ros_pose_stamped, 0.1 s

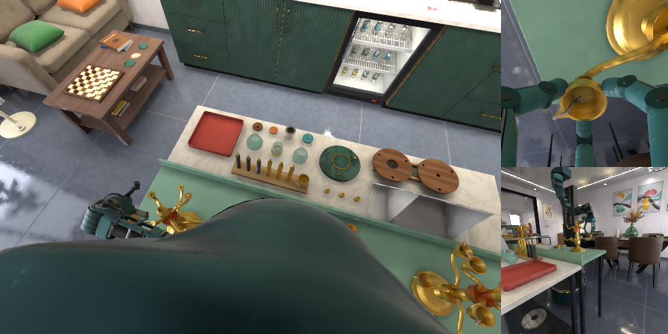R 161 476 934, 0 -1 -100, -68 -74 1, 40, tips 0 -28 152, 25 14 152, -25 14 152. Base. Camera 91 18 1719, 44 13 -89, 28 -96 0
pose: {position: {x: 0.1610, y: 0.4756, z: 0.9341}, orientation: {x: 0.932, y: -0.363, z: 0.002, w: 0.005}}
gripper: {position: 0.0401}
thumb: {thumb_x: 0.0000, thumb_y: -0.0280, thumb_z: 0.1516}
index: {index_x: 0.0245, index_y: 0.0142, index_z: 0.1517}
middle: {middle_x: -0.0248, middle_y: 0.0143, middle_z: 0.1518}
base: {forward: 0.0000, left: 0.0000, turn_left: 0.000}

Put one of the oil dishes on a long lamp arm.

pose: {position: {x: 0.1600, y: 0.4754, z: 0.9319}, orientation: {x: 0.932, y: -0.363, z: 0.002, w: 0.004}}
gripper: {position: 0.0254}
thumb: {thumb_x: 0.0000, thumb_y: -0.0170, thumb_z: 0.1476}
index: {index_x: 0.0076, index_y: 0.0092, index_z: 0.1456}
middle: {middle_x: -0.0078, middle_y: 0.0053, middle_z: 0.1448}
